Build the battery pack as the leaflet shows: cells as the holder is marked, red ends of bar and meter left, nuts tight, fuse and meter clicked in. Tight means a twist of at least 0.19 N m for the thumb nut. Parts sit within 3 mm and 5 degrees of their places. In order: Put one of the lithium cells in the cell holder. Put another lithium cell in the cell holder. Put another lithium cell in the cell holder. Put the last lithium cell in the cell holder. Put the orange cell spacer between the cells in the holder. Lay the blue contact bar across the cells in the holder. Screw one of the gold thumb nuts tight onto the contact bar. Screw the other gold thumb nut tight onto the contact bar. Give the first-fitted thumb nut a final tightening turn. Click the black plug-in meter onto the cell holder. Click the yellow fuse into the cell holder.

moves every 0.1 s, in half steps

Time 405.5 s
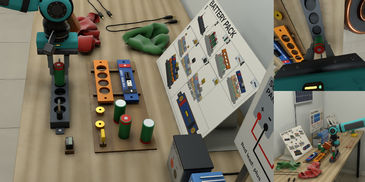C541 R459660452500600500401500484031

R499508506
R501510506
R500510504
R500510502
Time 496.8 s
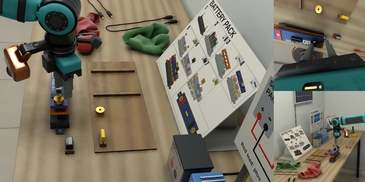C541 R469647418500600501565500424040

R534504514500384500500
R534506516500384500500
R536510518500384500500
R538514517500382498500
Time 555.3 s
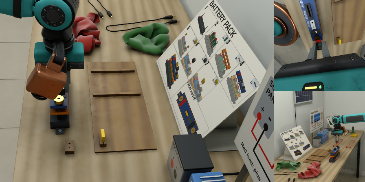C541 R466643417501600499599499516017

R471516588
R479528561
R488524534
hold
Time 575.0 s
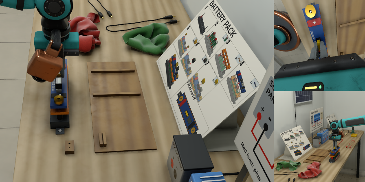C541 R461651438501600500599500515008

hold
hold
hold
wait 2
R500478500
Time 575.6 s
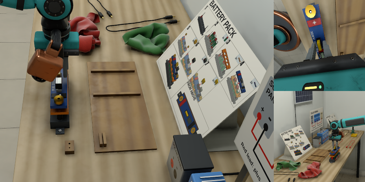C541 R461651438500600500599500515024

R500456500500500502515
R502422500
R502398498500500500531
R500384498
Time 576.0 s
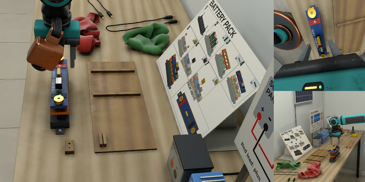C541 R462640438500600500599500515061

R498382496500500500510
R498396498
R498416500
R498446500
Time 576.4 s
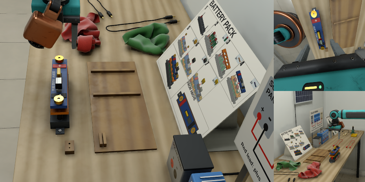C541 R462625438500600500599500515070

hold
hold
R498494500
hold
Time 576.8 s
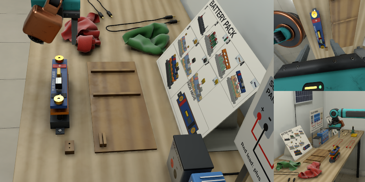C541 R462623438500600500599500515070

hold
hold
hold
hold
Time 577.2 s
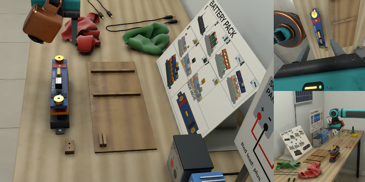C541 R462623438500600500599500515070

hold
hold
hold
hold
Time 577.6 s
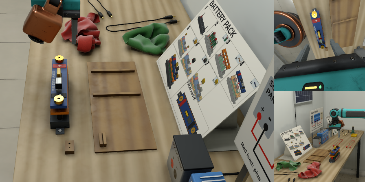C541 R462623438500600500599500515070

done
